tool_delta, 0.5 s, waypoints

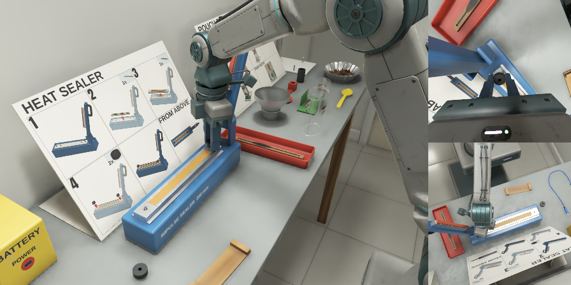R -5 450 679, 0 100 0, 40 0 -92, 25. Camera 544, 0 55 83, 100 0 0

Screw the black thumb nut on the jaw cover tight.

R501500500500500468516
